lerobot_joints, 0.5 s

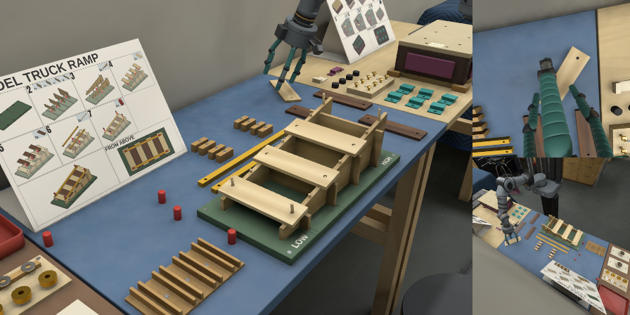R joints 11 -19 61 83 2 19 -38, 739 47 32, 32 7 -94, 55 -83 12, 88. Torso joints 830. Base. Camera -75 1241 572, 55 -67 -50, -77 -64 0
{"j1.pos": 11.3, "j2.pos": -18.8, "j3.pos": 60.8, "j4.pos": 83.3, "j5.pos": 1.6, "j6.pos": 19.3, "j7.pos": -37.8, "grip.pos": 68, "t1.pos": 830.3, "forward.pos": 0.0, "left.pos": 0.0, "turn_left.pos": 0.0}

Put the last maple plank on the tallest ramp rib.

{"j1.pos": -1.9, "j2.pos": -5.3, "j3.pos": 61.4, "j4.pos": 80.6, "j5.pos": -18.7, "j6.pos": 26.8, "j7.pos": -3.1, "grip.pos": 68, "t1.pos": 830.3, "forward.pos": 0.0, "left.pos": 0.2, "turn_left.pos": 0.0}
